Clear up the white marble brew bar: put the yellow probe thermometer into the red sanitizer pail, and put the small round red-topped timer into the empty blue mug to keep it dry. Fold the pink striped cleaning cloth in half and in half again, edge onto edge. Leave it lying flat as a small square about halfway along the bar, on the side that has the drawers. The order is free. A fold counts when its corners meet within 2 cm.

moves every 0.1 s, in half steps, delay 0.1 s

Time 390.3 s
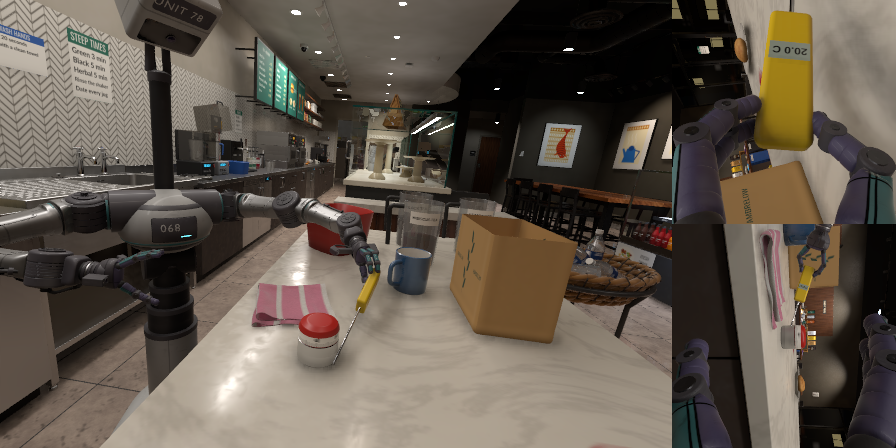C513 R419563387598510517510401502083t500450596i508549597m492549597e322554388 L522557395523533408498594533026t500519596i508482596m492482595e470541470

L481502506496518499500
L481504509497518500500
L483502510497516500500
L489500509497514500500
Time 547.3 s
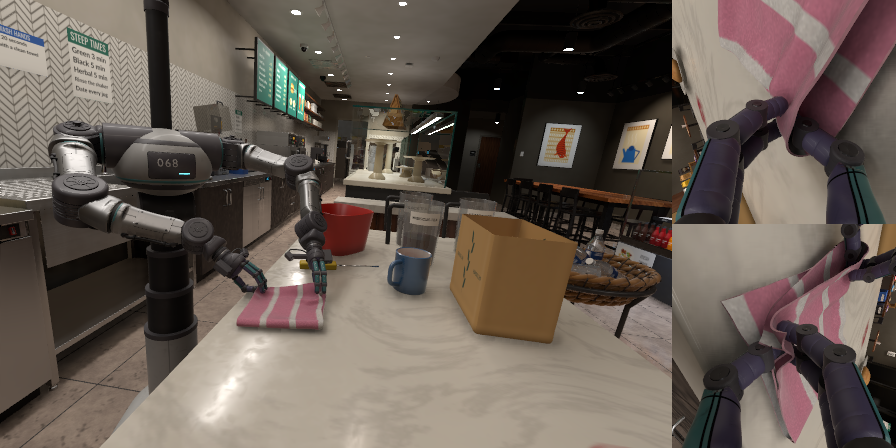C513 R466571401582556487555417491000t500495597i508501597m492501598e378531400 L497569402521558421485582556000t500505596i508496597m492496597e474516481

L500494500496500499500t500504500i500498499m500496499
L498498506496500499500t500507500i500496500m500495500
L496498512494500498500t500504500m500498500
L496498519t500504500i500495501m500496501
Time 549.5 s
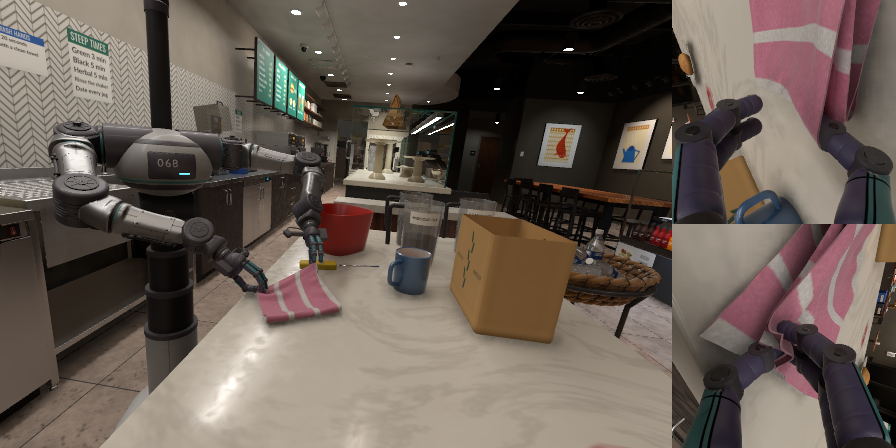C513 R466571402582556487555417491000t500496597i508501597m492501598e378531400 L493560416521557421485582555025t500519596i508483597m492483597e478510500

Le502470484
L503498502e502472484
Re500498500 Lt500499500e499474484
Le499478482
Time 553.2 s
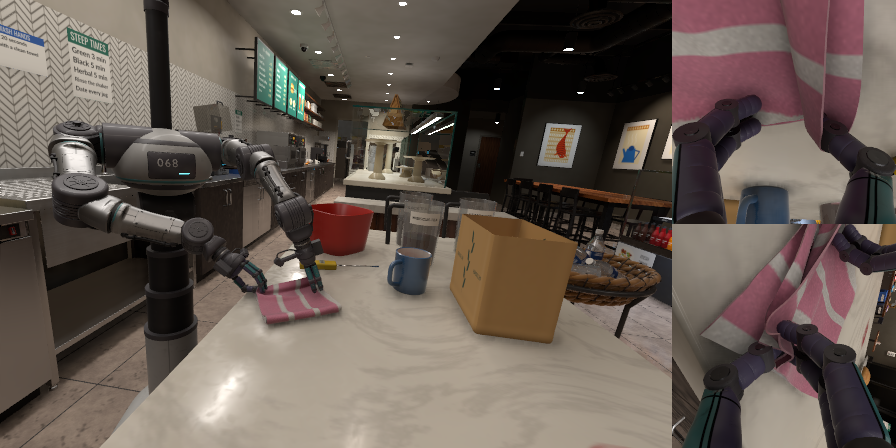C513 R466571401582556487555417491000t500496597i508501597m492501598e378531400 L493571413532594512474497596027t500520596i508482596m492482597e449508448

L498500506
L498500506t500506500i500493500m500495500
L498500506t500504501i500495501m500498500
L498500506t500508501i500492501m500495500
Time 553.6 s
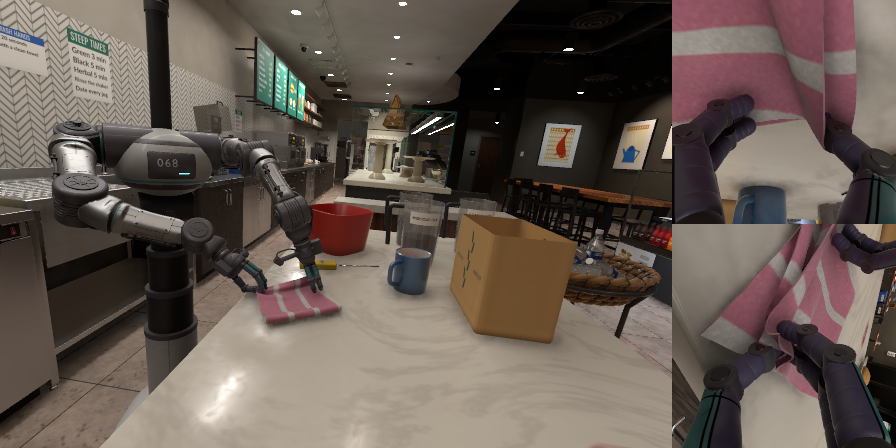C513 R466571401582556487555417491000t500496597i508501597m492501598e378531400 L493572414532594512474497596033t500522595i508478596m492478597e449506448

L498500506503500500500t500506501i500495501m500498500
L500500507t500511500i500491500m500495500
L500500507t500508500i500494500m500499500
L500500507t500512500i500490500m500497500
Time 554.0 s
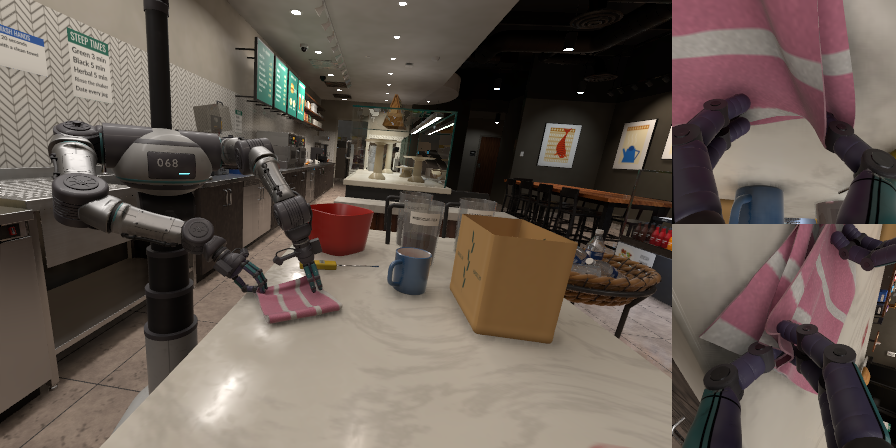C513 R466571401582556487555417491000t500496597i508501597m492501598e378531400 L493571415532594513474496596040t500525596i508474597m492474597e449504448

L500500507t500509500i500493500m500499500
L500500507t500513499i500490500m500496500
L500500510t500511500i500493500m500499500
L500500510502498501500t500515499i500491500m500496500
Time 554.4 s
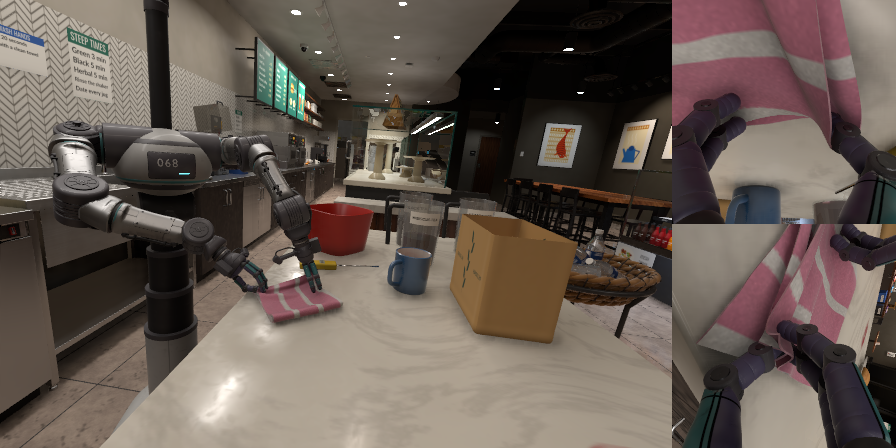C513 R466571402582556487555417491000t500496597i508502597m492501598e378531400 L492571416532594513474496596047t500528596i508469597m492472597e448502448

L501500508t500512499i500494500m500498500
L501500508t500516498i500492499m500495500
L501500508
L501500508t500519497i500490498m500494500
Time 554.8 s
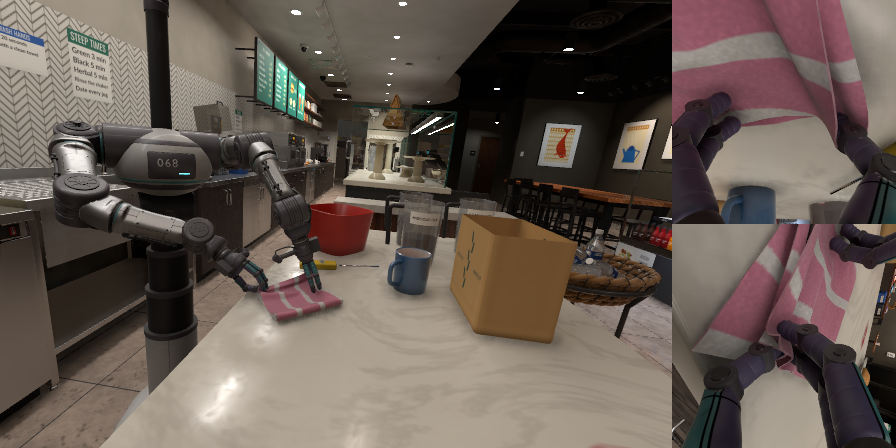C513 R466571402582555487555417491000t500496596i508502597m492501599e378531400 L492571417531594513472495596054t500532596i508464597m492469597e448502448

L503500510t500522496i500489498m500492500
L504500508t500522495i500490498m500493500
Lt500519495i500500501m500495500
Lt500515495i500505502
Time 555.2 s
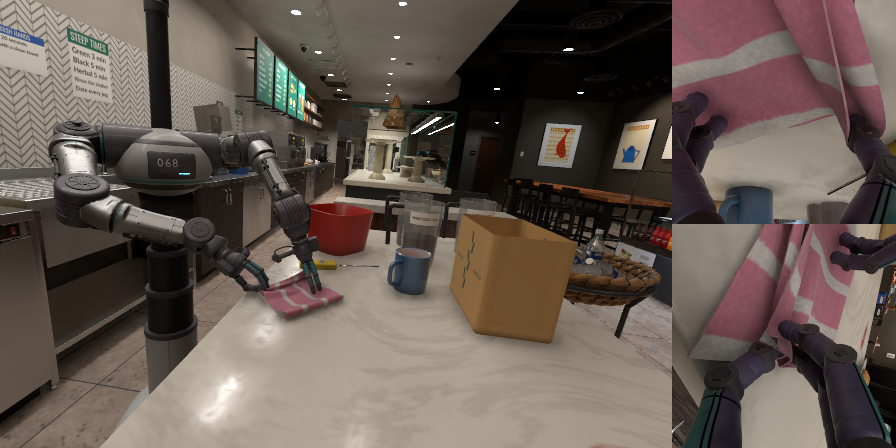C513 R466571402582555488555417491000t500496596i508502598m492502599e378531400 L491571417531594514472496596074t500542596i508453595m492461597e448501448

hold
Lt500513496i500504501
hold
Li500502500
Lt500511497i500501500
L505498506496506499500t500502500i500502500m500501500
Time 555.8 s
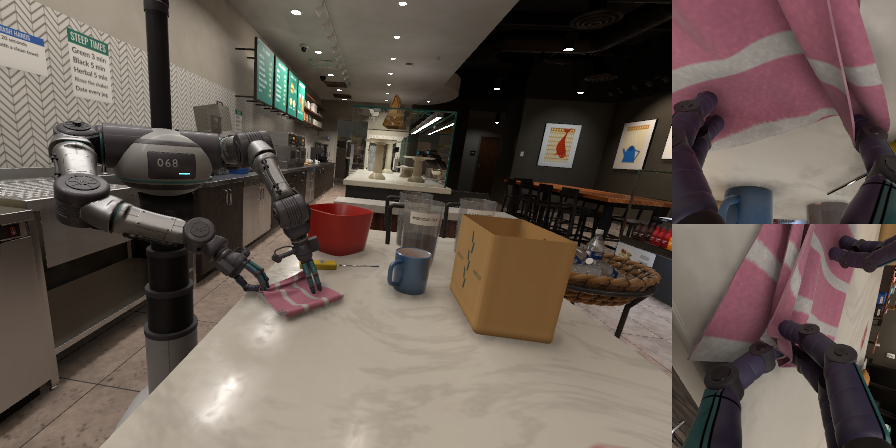C513 R466571402582555488555417491000t500496596i508502598m492502599e378531400 L491571417531594514472496596072t500543596i508459597m492460597e448501448

L504494508487508501500t500493501i500506501m500506500
L503492510482508501500t500487501i500512501m500511501
L503494510479508502500t500485500i500515501m500515501
L501494508482506501500t500493499i500511500m500511500
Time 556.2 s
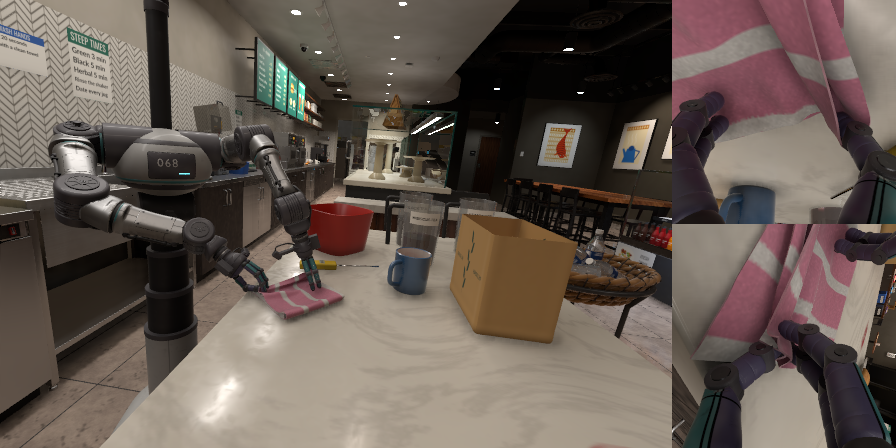C513 R466571402582555487555417491000t500496596i508502598m492502599e378531400 L491570418531595505474503597055t500530597i508464597m492465597e449496449

L501496508489502502500t500512499i500497499m500497499
L501496508492498501500t500512499i500496499m500495499
L501498508t500513500i500498500m500497500
L502500511494498501500t500505500i500501500
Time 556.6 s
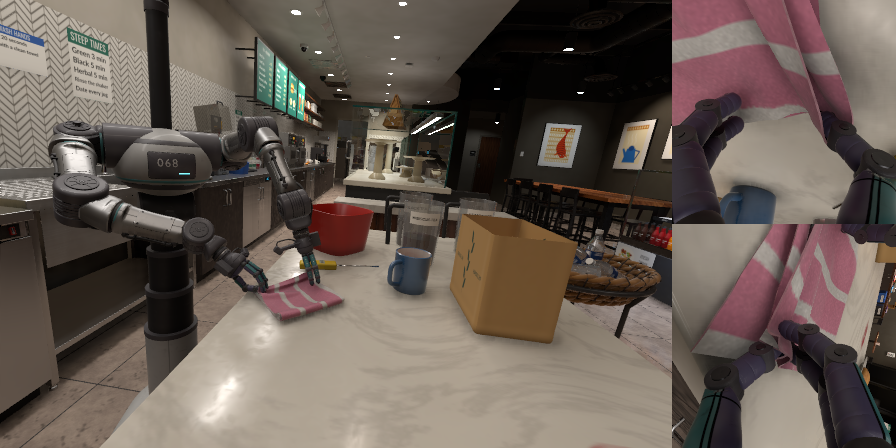C513 R466571402582556487555417491000t500496596i508502598m492502599e378531400 L491569419530595495475513596046t500526596i508469597m492469597e450490451

L502500511494496501500t500502500i500501500m500500499
L502500511494496501500t500502500i500503500m500503500
L503500510496498502500t500501500i500500499m500500499
L503500510496498502500i500503500m500503500
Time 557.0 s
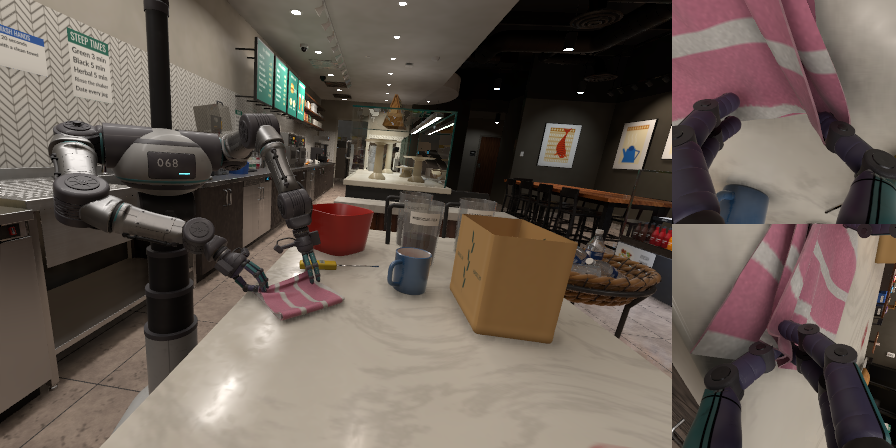C513 R466571402582555487555417491000t500496596i508502598m492502599e378531400 L491570421529595491473517595040t500522595i508471597m492471597e451489452

L502500511494496501500t500500501i500501500m500501500
L502498511494496501500t500496500i500505500m500505500
L503498510494498501500t500503501i500502500m500502500
L503500510494498501500t500503501i500504500m500505500
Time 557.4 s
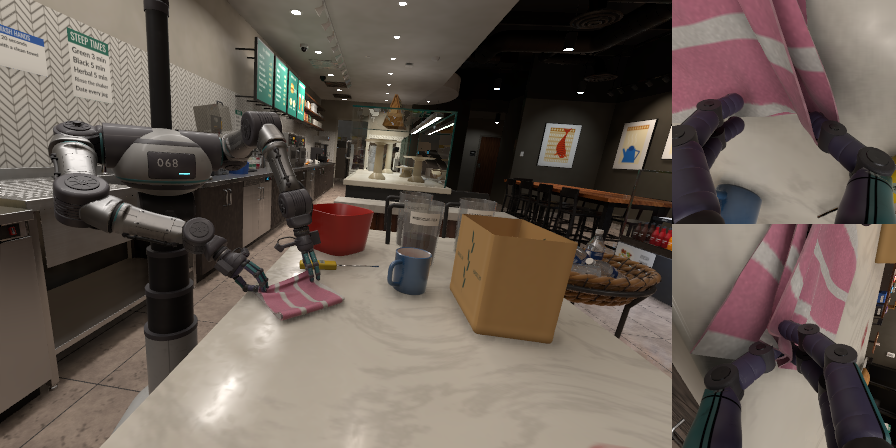C513 R466571402582555487555417491000t500496596i508502598m492502599e378531400 L490570422528595489470520593030t500515595i508474597m492474597e452487453

L503500510497496500500i500505500m500505500
L503500510499496502500t500503501m500505500
L504500508502496504500i500505500m500505500
L505502506507496508500i500505500m500505500
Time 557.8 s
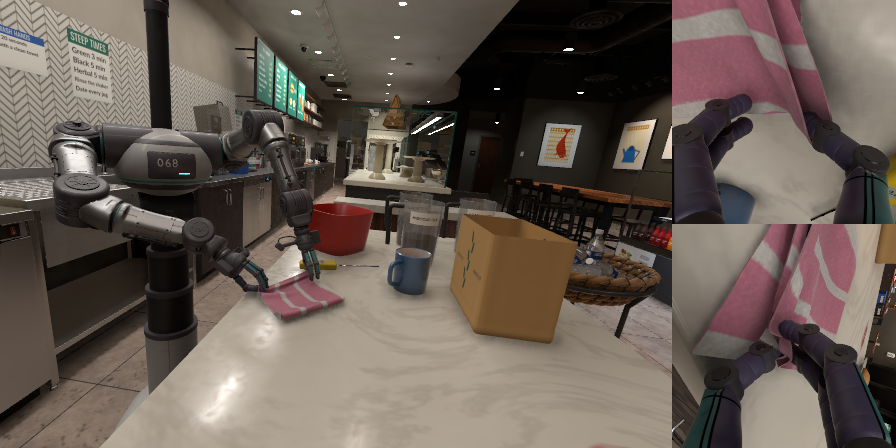C513 R466571402582555487555417491000t500496596i508502598m492502599e378531400 L490570423527595487467522592024t500513594i508478597m492478597e453487454

L505504504515496511500t500499501m500503500
L505504504519496511500t500506502m500502500
L506504502519498511500t500509502m500501500
L504504501519498511500t500512503
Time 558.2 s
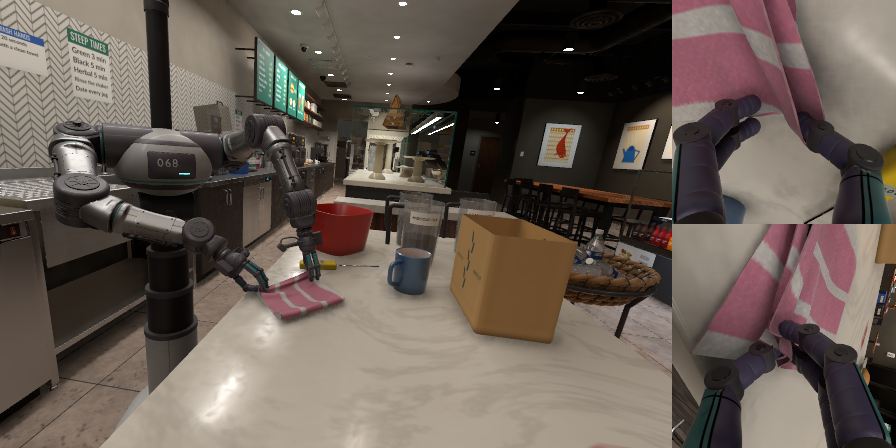C513 R466571402582555487555417491000t500496596i508502598m492502599e378531400 L491571423520598498463510592017t500510594i508482597m492482597e454491454

L504504501521496513500t500512503
L506504502517496510500t500512503
L505506504513498509500t500512502
L505504504510498507500t500512502
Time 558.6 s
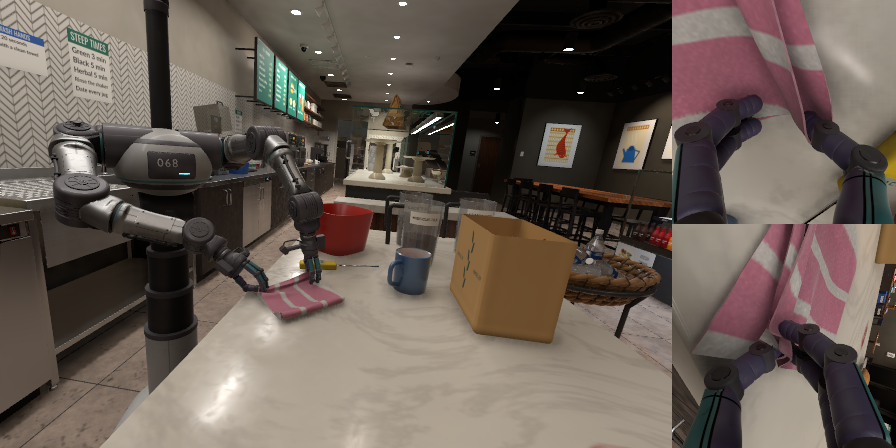C513 R466571402582555488555417491000t500496596i508502598m492502599e378531400 L491572423513599509461496592020t500514595i508483597m492482597e455497453

Lt500512501
Lt500512502
hold
Lt500512501i500498501
R495500494 Lt500512501
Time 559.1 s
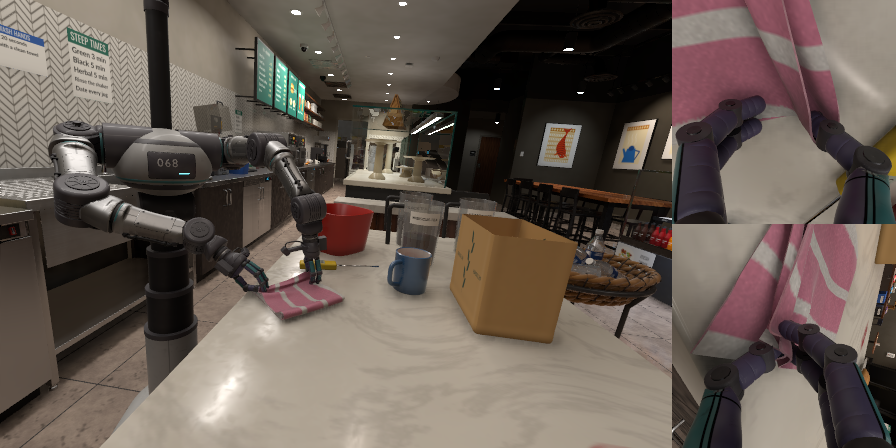C513 R466571402582555488555417491000t500496596i508502598m492502599e378531400 L491572423509599513460492591023t500517596i508485596m492483597e455500453

L504502508t500513501i500496501m500499500
Li500495501
L502502507501496498500t500514501i500493501m500498500
L501502508503494500500t500515501i500492502m500498500
L501502508503494500500t500516501i500492502
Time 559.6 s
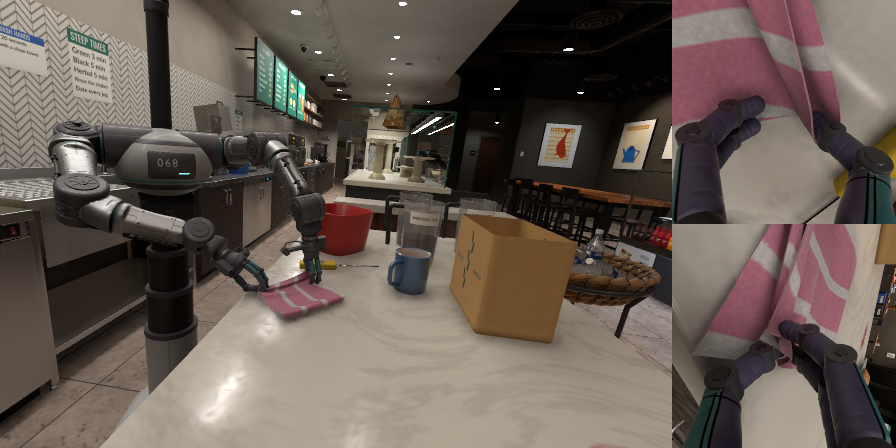C513 R466571402582555488555417491000t500496596i508502598m492502599e378531400 L490572423509599513458492590024t500518596i508484596m492482597e455500453

L503502510502492501500t500518500i500489501m500497500
L501502508502492501500m500498500
L501502508503492500500t500520499i500485501m500496500
L500502510503492500500t500518500i500487501m500498500
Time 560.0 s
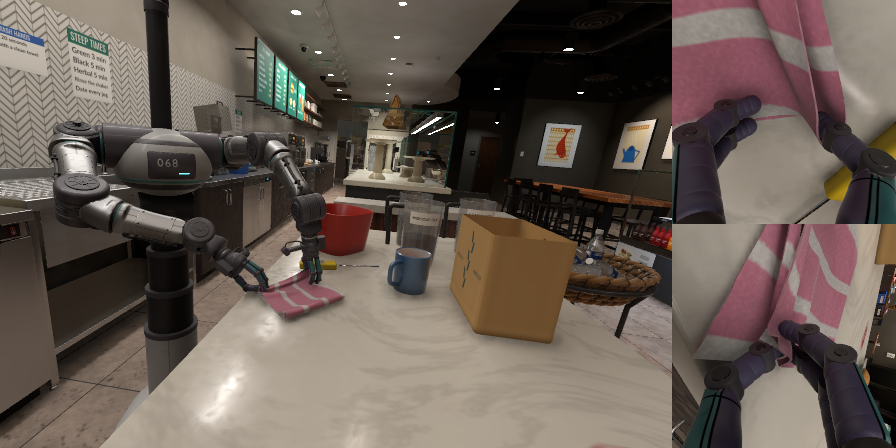C513 R466571402582555488555417491000t500496596i508502598m492502599e378531400 L490572424507599515452491587031t500522595i508481596m492479597e455500453

L500502510503492500500t500521499i500484501m500496500
L500502510503494500500t500519499
L500502510502494501500t500523498i500481500m500495500
L500502510502492501500t500520499i500483500m500498500
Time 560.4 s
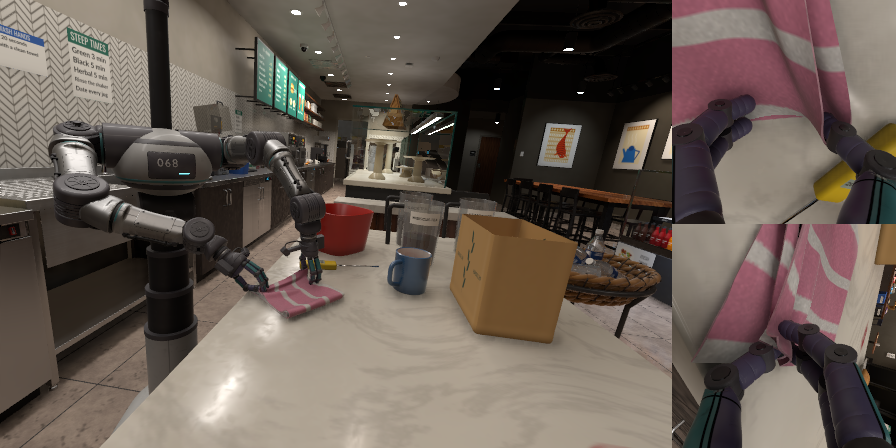C513 R466571402582555488555417491000t500496596i508502598m492502599e378531400 L489572424506599515447490584036t500524595i508478596m492476597e455499452

L500502510503492500500t500523498i500480499m500496500
L500502510503492500500t500522498m500499500
L499502509502494501500t500525497i500478498m500495500
L499502509503494502500t500522497i500482498m500498500
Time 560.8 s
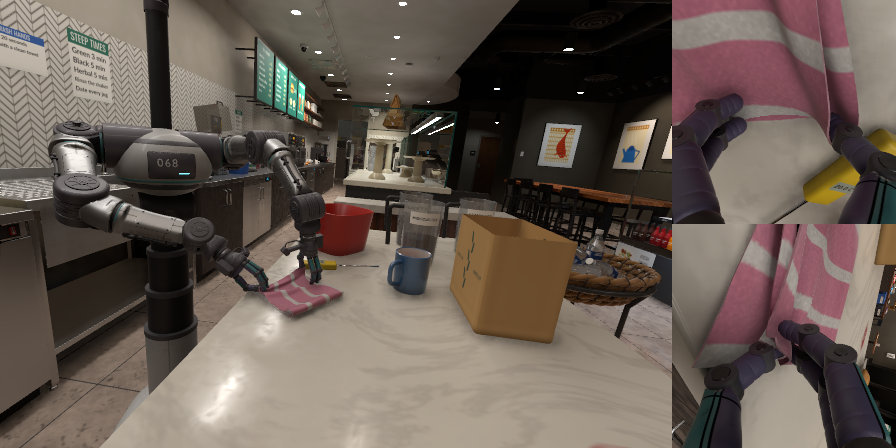C513 R466571402582555488555417491000t500496596i508502598m492502599e378531400 L488571425505599516442490581046t500528595i508470596m492473597e455499452

L499502509504492501500t500525496i500481498m500495500
L500502510503494500500t500524495i500484497m500495500
L500502510503496500500t500524495m500494500
L500504510503496502500i500489498m500496500
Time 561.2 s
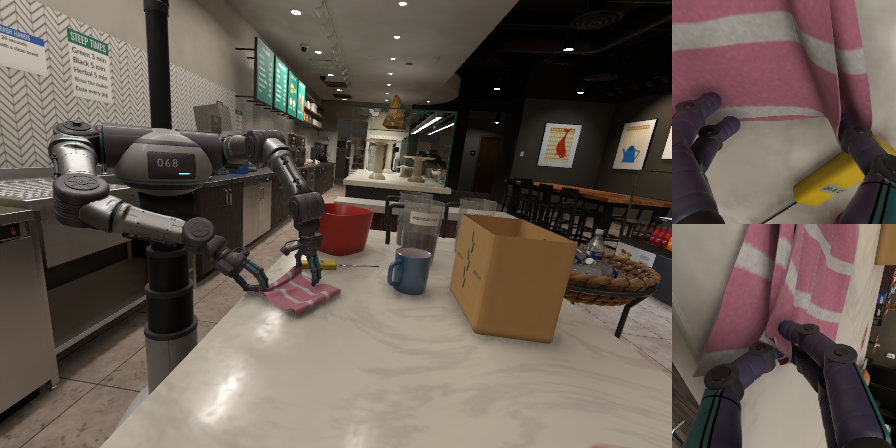C513 R466571403582555488555417491000t500496596i508502598m492502599e378531400 L487571425504598517437489577064t500537595i508455595m492468597e454498452

Lt500519495i500496499
L504502508503502500500t500497501i500507503m500505500
Lt500486501i500515504m500510500
Lt500479499i500521503m500515499
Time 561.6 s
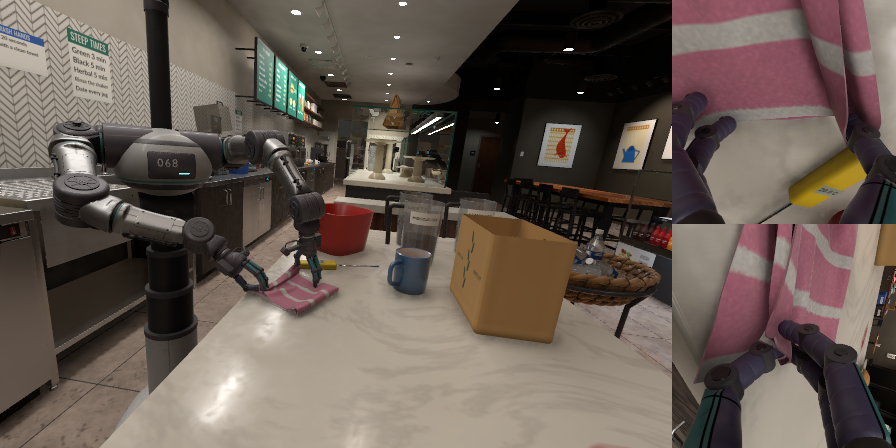C513 R466571402582555488555417491000t500496596i508502598m492502599e378531400 L487571425503598517436489576058t500531596i508455596m492470597e454499452

Lt500484498i500520502
Lt500493499
hold
Lt500496499i500515499m500509499
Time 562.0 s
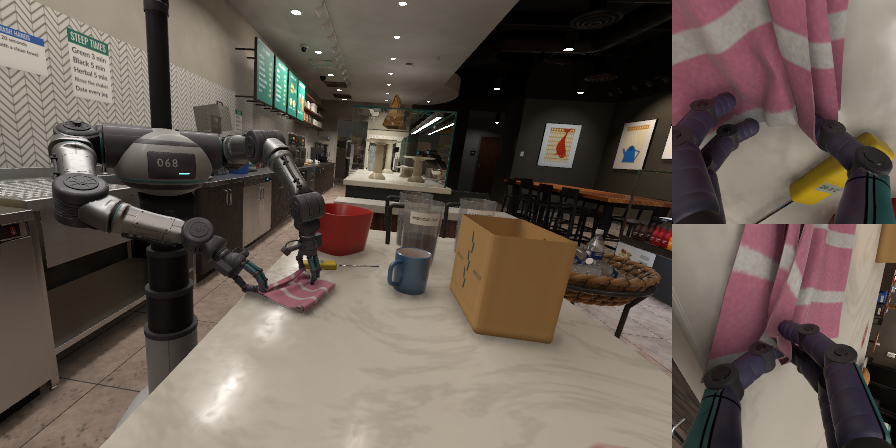C513 R466571402582556487555417491000t500496596i508502598m492502599e378531400 L488571426504598518437489576028t500515594i508470597m492482596e454499452

Lt500498500i500511499m500507500
Lt500500501i500508499m500505500
Li500504499m500503500
Li500503500
hold
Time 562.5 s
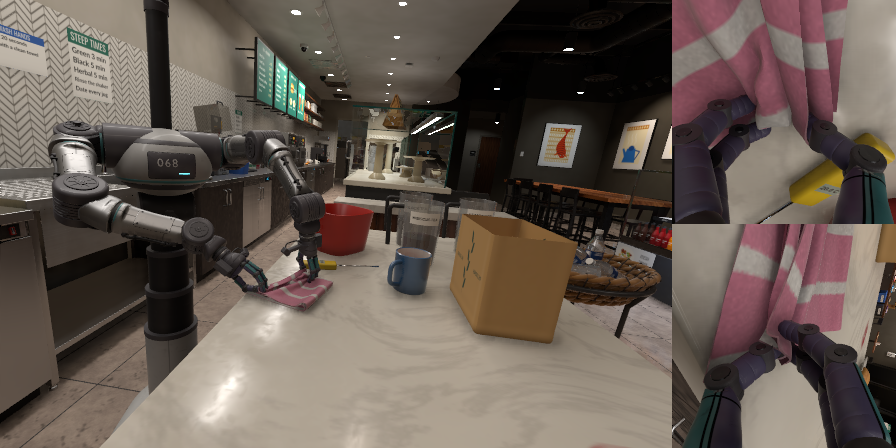C513 R466571402582556487555417491000t500496596i508502598m492502599e378531400 L488571426503598518437488577017t500512594i508479596m492489596e454499452

Li500502501m500500501
hold
Lt500503501m500498501
L503502502t500505501i500503500m500496500
L504502501t500507501i500501500m500493500
Lt500505501i500503500m500495500
L503502500t500509501i500499500m500493500
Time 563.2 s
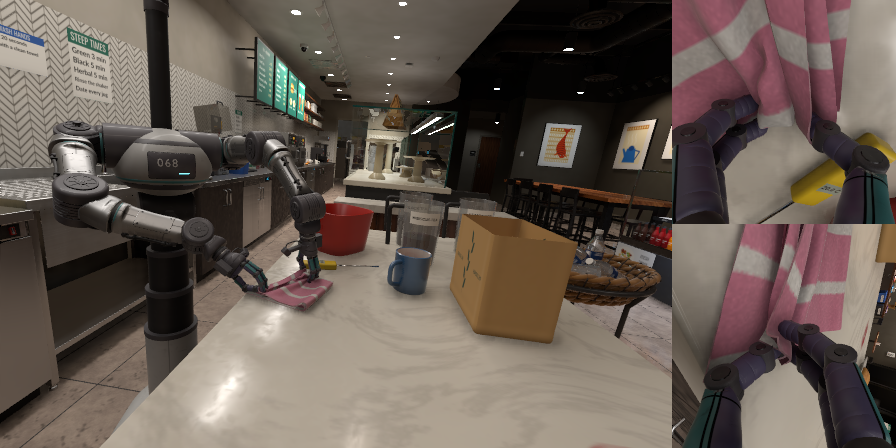C513 R466571402582556487555417491000t500496596i508502598m492502599e378531400 L488571425503598518437488577022t500515595i508481596m492484596e455500452

Li500500501m500497500
L504500501500502500500t500511501i500496500m500495500
L506500499498502499500i500497501m500498501
L506502499498502499500t500511501i500493501m500495501
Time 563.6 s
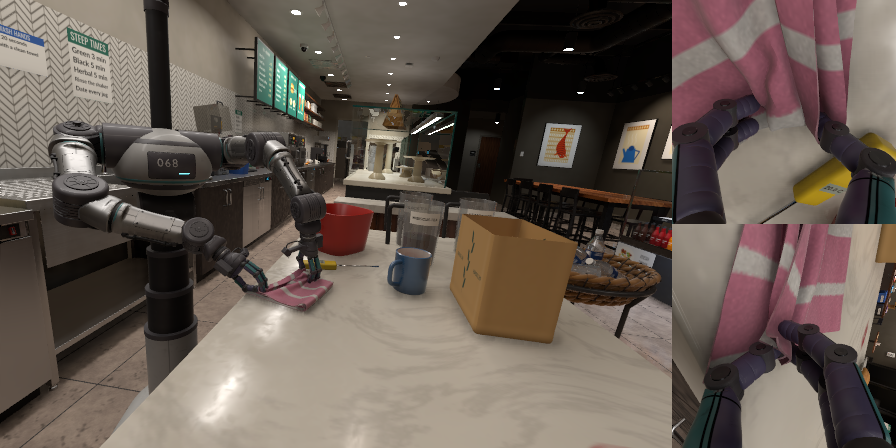C513 R466571402582556487555417491000t500496596i508502598m492502599e378531400 L488571425504598517437489577031t500522595i508480596m492480596e455500452

L504502498t500508501i500495501m500498500
L504500498498502499500t500511501i500491501m500495500
L506500499t500508500i500493500m500498499
L507502498500504500500t500511500i500490500m500495500
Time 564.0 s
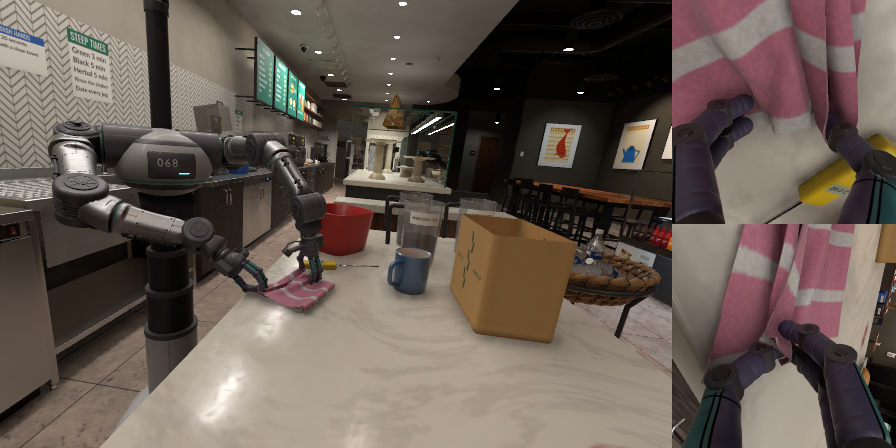C513 R466571402582556487555417491000t500496596i508502598m492502599e378531400 L489571424504599516438490578041t500528596i508475597m492476597e455501452

L505502496501504498500t500508499i500492499m500497500
L505500496t500511499i500489499m500494500
L507502498498502499500i500490499m500496500
L506502499498504499500t500511498i500489499m500494500
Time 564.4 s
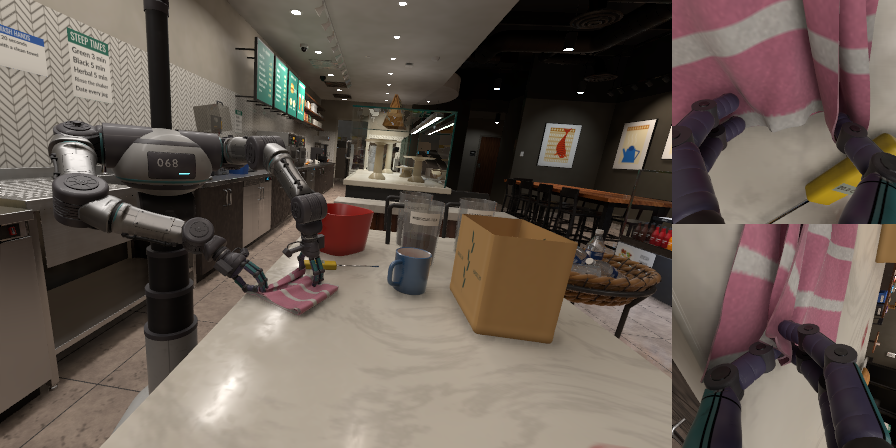C513 R466571402582556487555417491000t500496596i508502598m492502599e378531400 L490571423505599516438491578052t500533596i508468596m492472597e455502452

L504500501t500509499m500497500
L504500498t500511498i500490499m500495500
L504500498498502499500t500508499i500495500m500498500
L506500499498504499500t500510498i500494500m500495500
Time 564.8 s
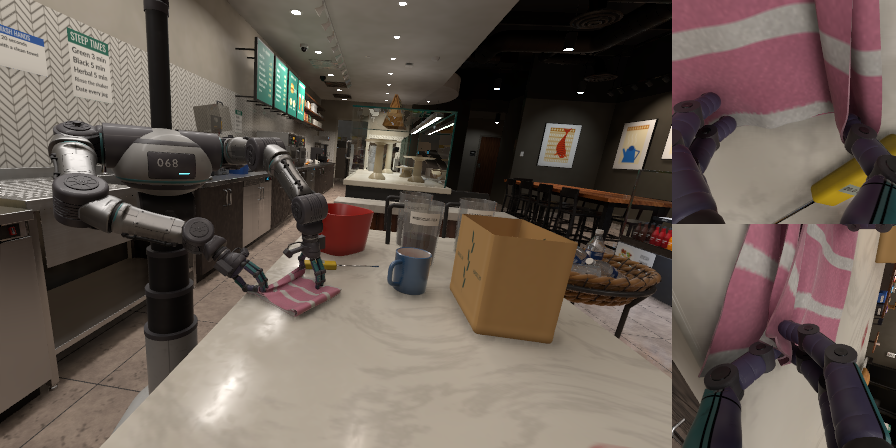C513 R466571402582556487555417491000t500496596i508502598m492502599e378531400 L490571422506599515439492579066t500539595i508459596m492466597e455503452

L506500499t500507499i500498500m500498500
L506500499t500510499i500500501m500495500
L504500501498502499500m500496500
Li500501501m500496500
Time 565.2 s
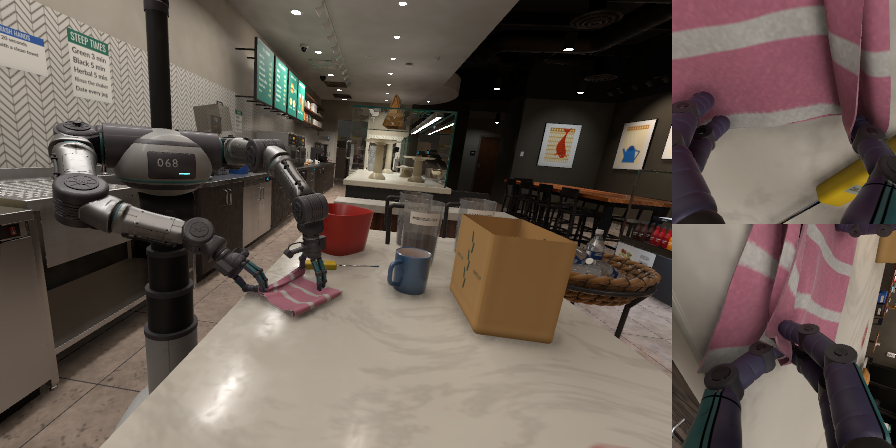C513 R466571402582556487555417491000t500496596i508502598m492502599e378531400 L491571421507599514440493580073t500543596i508457596m492462597e455504452

Li500501501
hold
Lt500503499m500501500
Lt500493501i500505501m500505501
Lt500486501i500510501m500509501
Lt500481501i500515501m500514501
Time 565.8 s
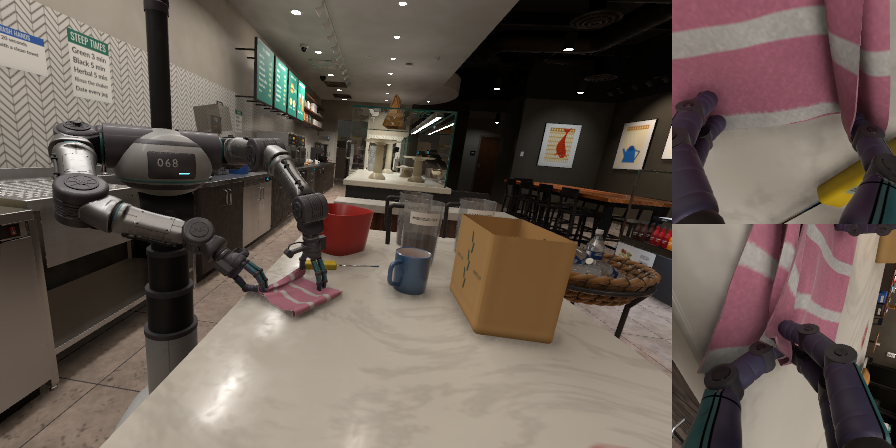C513 R466571402582556487555417491000t500496596i508502598m492502599e378531400 L491571421507599513440494580063t500536597i508460597m492464598e455504452

Lt500488500i500512501m500510500
Lt500496499i500507500m500505499
Lt500502499
hold
Li500503499m500501499
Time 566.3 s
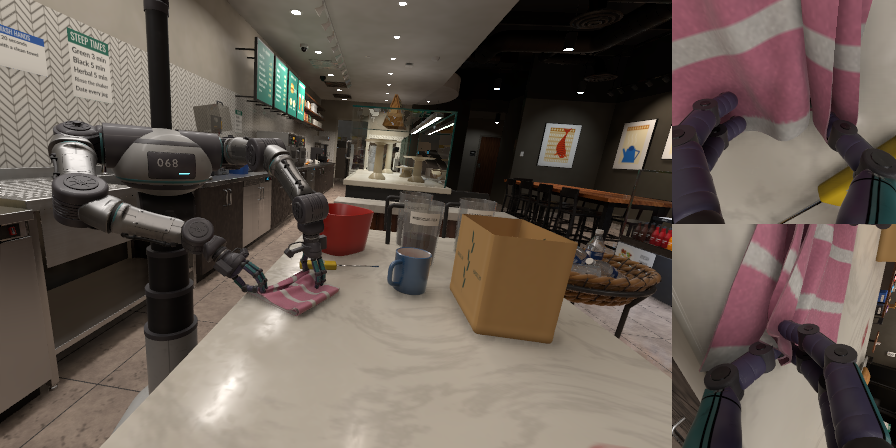C513 R466571401582556487555417491000t500496596i508502598m492502599e378531400 L491571421507599513441494580044t500526596i508469597m492473597e455503452

Lt500499499i500506499m500504499
Lt500499500i500505500m500503500
R498500499500496500500 Lt500501500i500503500m500501500
R497500500500490500500 L499500502i500501500m500498500
R497498500500486500500 L498500503t500507500i500496500m500494500
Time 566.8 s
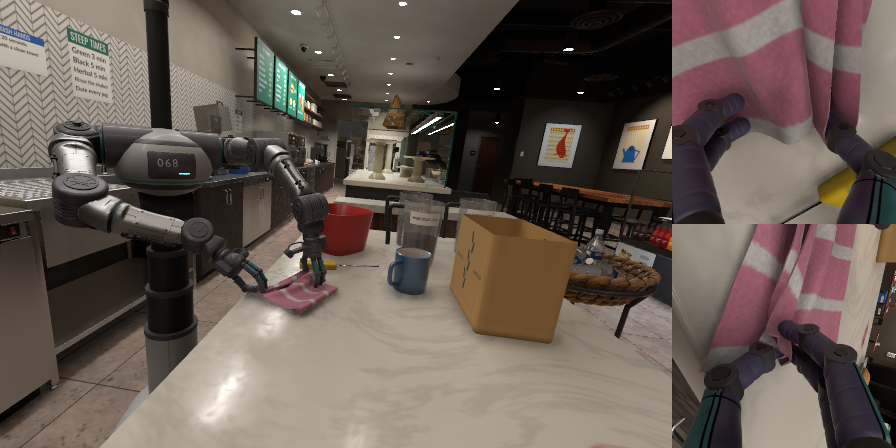C513 R466571402582556489555417492000t500496596i508502598m492502599e378530399 L491571421507599513441493580039t500525596i508473597m492476596e455503452

R497500500500482500500 L498500506t500503500i500501500m500498500
R497500500500480500500 L498500506t500506500i500497500m500496500
R497500500500480500500 L498500506t500504500i500499500m500499500
R497500500500480500500 L498500506t500508500i500495500m500495500
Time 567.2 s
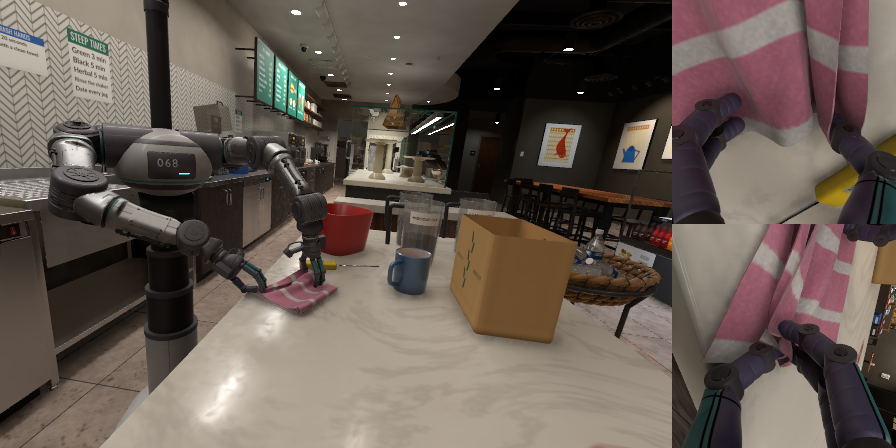C513 R465571402583556500556417499000t500496596i508502598m492502599e379525397 L490571422507599513441493580046t500528596i508471597m492472596e455502452

R497500500500480500500 L498500506t500505500i500499500m500498500
R497500500499480502500 L498500506t500508500i500496500m500496500
R497500500499480502500 L498500506t500506500i500498500m500498500
R497498498500480500500 L497500508t500509499i500495499m500495500
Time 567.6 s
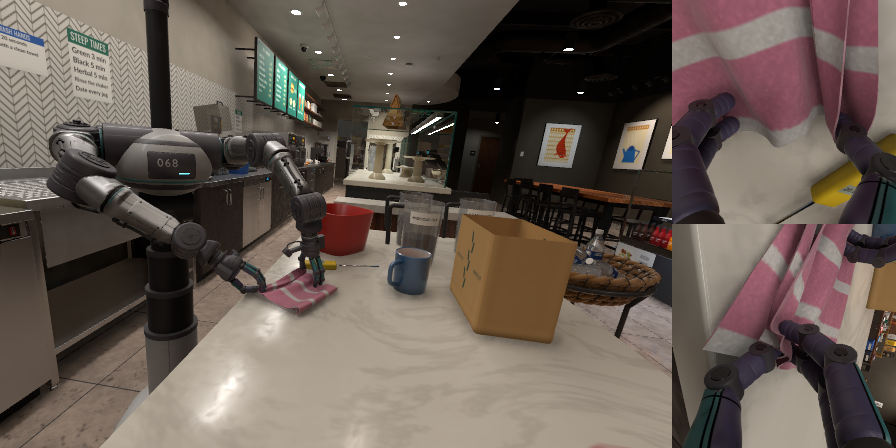C513 R465571403582556512555417508000t500496596i508502598m492502599e384516399 L490571423507599513441493580055t500534596i508467597m492469597e455500452

R497498498500480500500 L497498508t500505499i500498500m500498500
R497498498500480500500 L498496506t500508499i500495500m500496500
R496498499499482502500 L499494504t500506499i500499500m500499500
R496500499499484502500 L500488503t500509499i500498500m500496500
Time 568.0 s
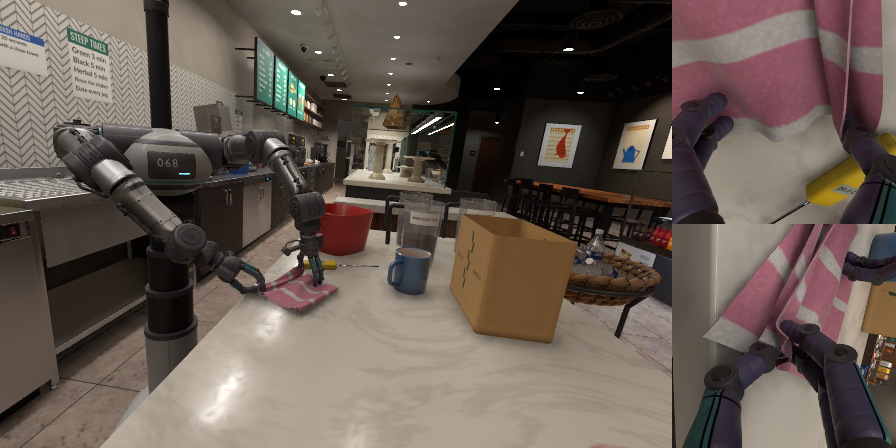C513 R465571403580555524553417515000t500496596i508503598m492502599e388512402 L489571424507599513440493580063t500537596i508462597m492465597e454498452

R497500498500488500500 L502484501t500506499i500501500m500498500
R497500498500492500500 L502480501t500509498i500497500m500495500
R497500498 L502476504t500506499i500499500m500499500
L502474504t500509498i500496500m500496500
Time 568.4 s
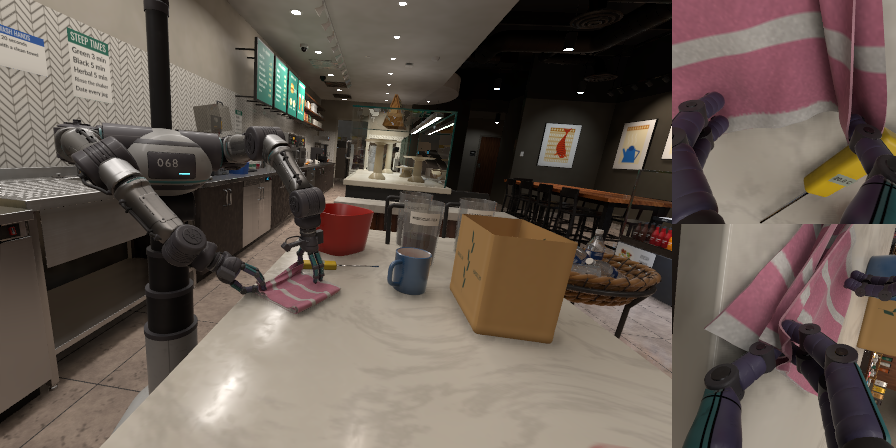C513 R465571403578555530552417519000t500496596i508503598m492502599e389513403 L489568423507599513440493580067t500541596i508462596m492462597e454496452

L502474504t500509498i500496500m500496500
L502476504t500509498
L502482504
L502488504t500506499
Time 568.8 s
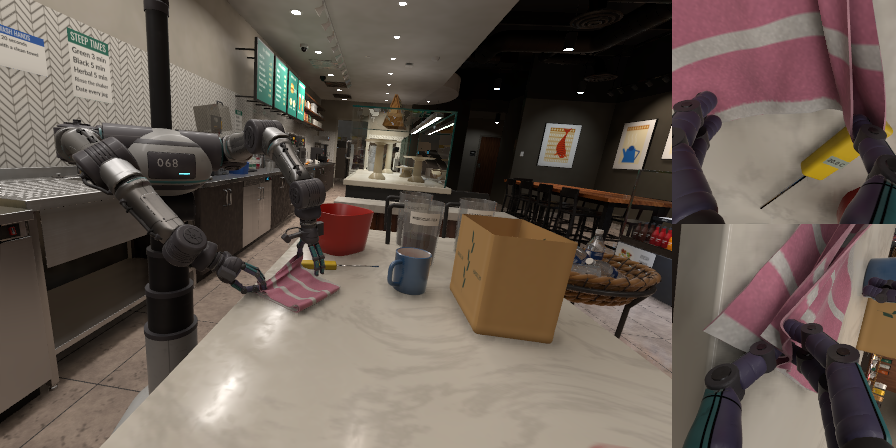C513 R465571404578555530552417519000t500497596i508505598m492502599e389513404 L489563423507599513440494580075t500543596i508457597m492458597e453492453

Lm500499500
hold
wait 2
L505504504t500508497
L505510504
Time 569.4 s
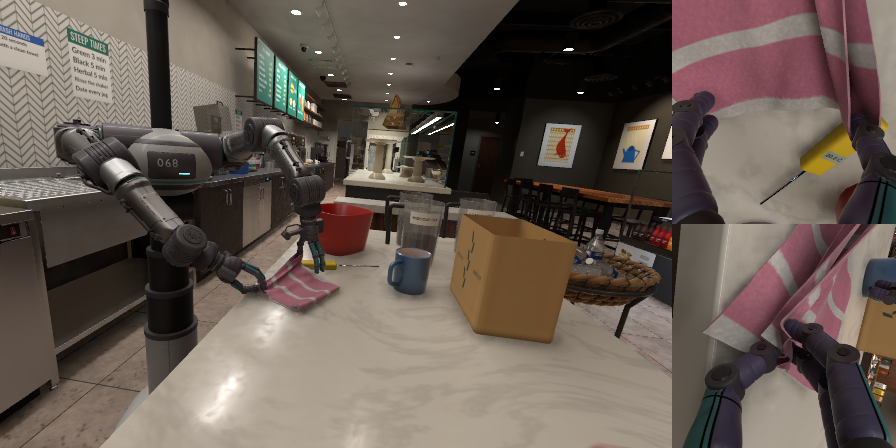C513 R465571404578555530552417519000t500497596i508505598m492502599e389513404 L489562423507599513440494580074t500542597i508457597m492457597e453491453

L505514504499500502500
L503518502
L503520502496500502500t500507498
L504520501496498502500
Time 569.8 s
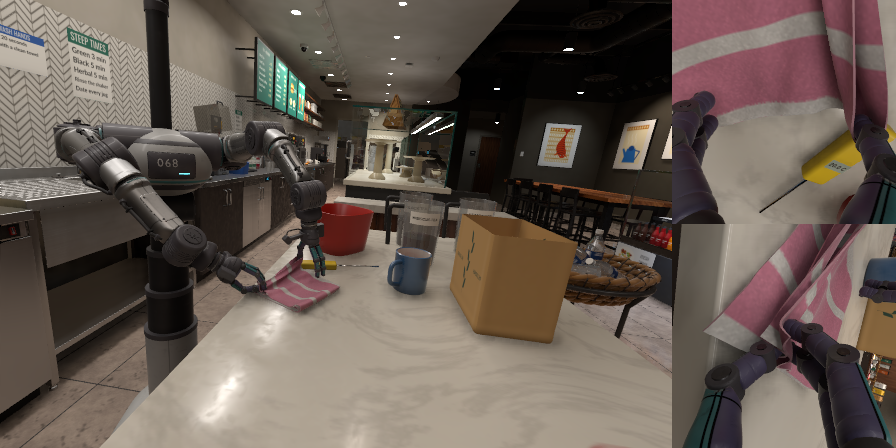C513 R465571404578555530552417519000t500497596i508504598m492502599e389513403 L489566423506599512439494579077t500545596i508457597m492457597e455495453

L504522501
L503522500497498500500t500504499
L503518500t500502499
L502514501496500502500
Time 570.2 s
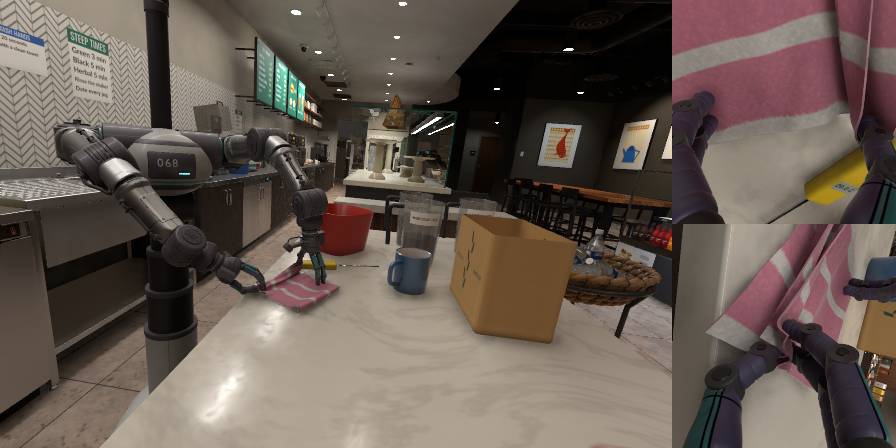C513 R465571403578556530552417519000t500497596i508504598m492502599e389513403 L490571423505599510437496578080t500548595i508457597m492457597e456498453

Lt500501500
Lt500501500
Lt500499500
Lt500499500
Lt500499500
R498498499t500512493i500488494m500488493
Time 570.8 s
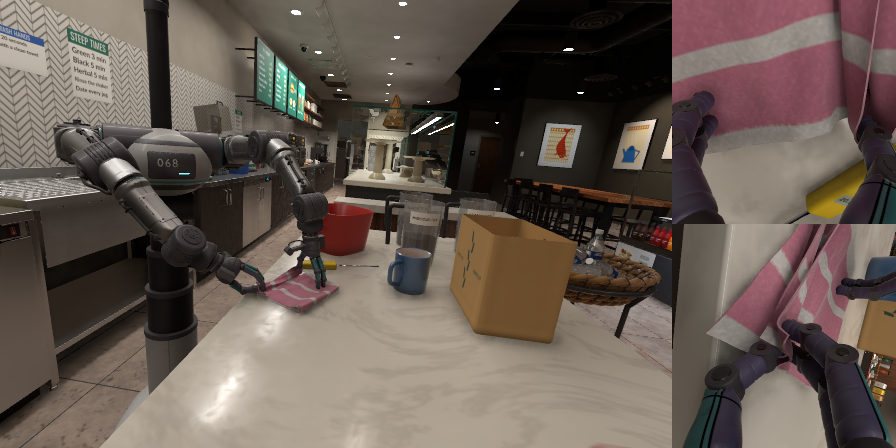C513 R464571403578556530552417519000t500497596i508504598m492502599e389513403 L490572423504600508437496578077t500545596i508457596m492457597e456499454

R500496500t500506497i500493497m500494496
R500494500t500498500i500501499m500503498 Lt500500501
R502494501498500499500t500501500i500498499m500500498 Li500500501
R503494500500500497500t500497500i500501498m500503498
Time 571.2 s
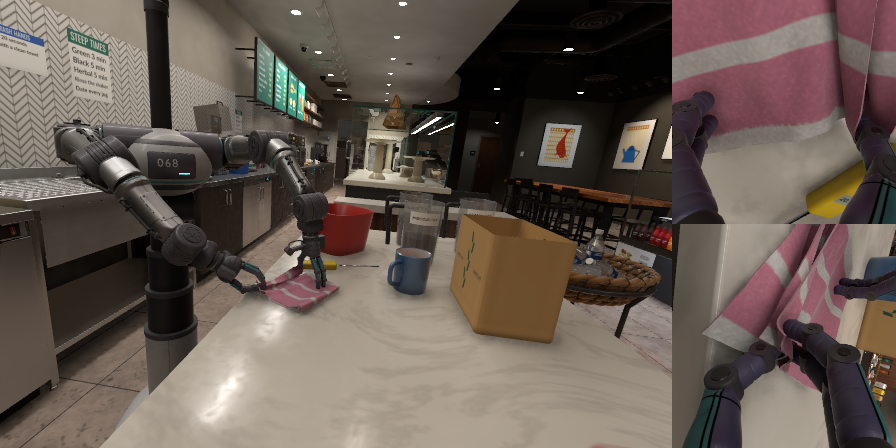C513 R465570403578556530552417519000t500495596i508506598m492504598e389512403 L490572423504600508437496578077t500544596i508457597m492457597e456499454

R503492500t500499499i500499498m500500498
R502492501t500496499i500502497m500504498 Lt500500499
R502492501t500499499i500500498m500501499 Lt500499500m500501500
R500494500501500498500t500496500i500504500m500504501 Lt500494501i500504501m500505501
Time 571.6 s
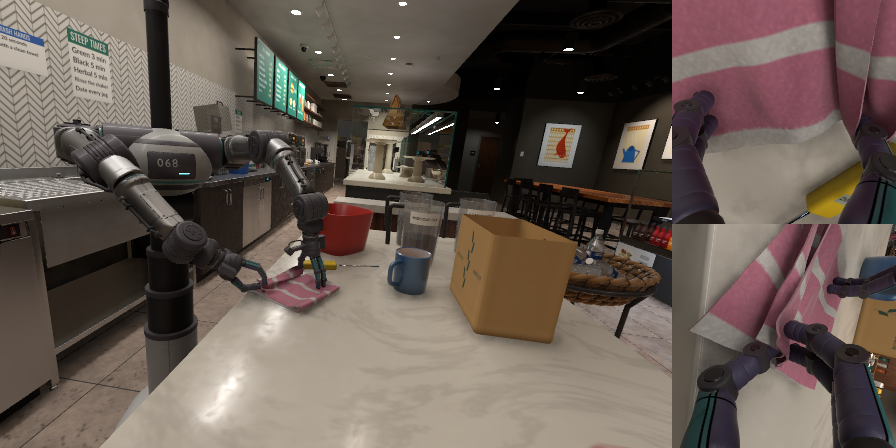C513 R465569403578555530551416519003t500492596i508506596m492506596e389512403 L490572423504600508437496578076t500544596i508456597m492457597e456499454

R496496499m500503501 Lt500489502i500508502m500509502
R490496497t500494500i500507501m500506501 Li500508501
R485496494t500498500i500503501m500503500e490486490 Lt500494501i500506501m500505501
R483498493t500496500i500505500m500505500e493490490 Lt500500499i500503500m500501500
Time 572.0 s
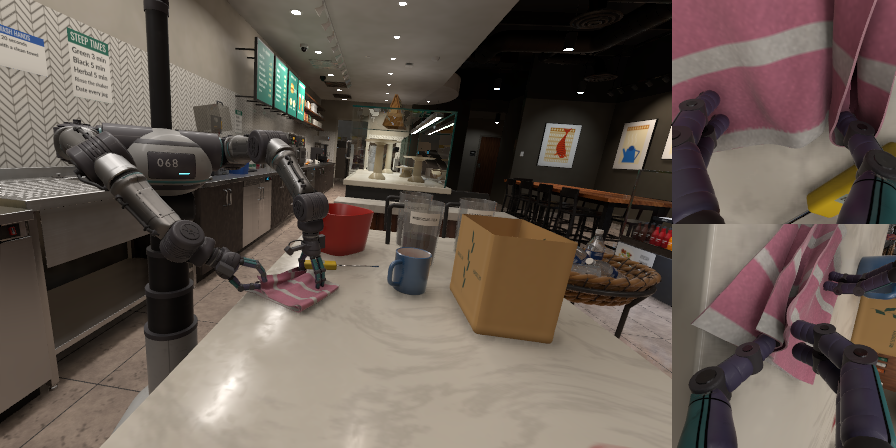C513 R464568403579554530551416519011t500488596i508510596m492510597e388511402 L490572423505600508438497578062t500535598i508460598m492464598e456499454

R483498493501500498500t500498500i500502500m500502500 Lt500503499i500501500m500499499
R483498493t500495500i500505500m500505500
R485498494t500498500i500502500m500502500 Lt500502499i500502500
R486498495498500499500t500496500i500504500m500505500
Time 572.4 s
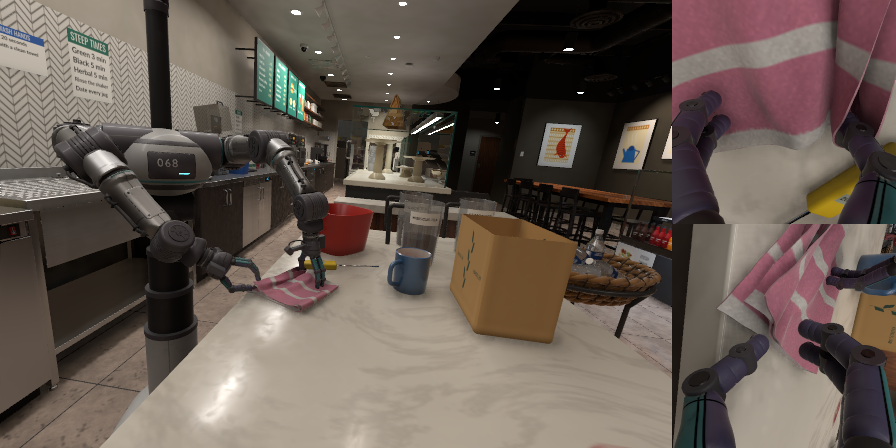C513 R460568401579553530550415518019t500484596i508515597m492515597e385509399 L490572423504600508438497578064t500537597i508460598m492464598e456499454

R489500495t500497500i500503500
R492500497501500498500t500497500i500503500 Li500502500
Lt500501500
hold
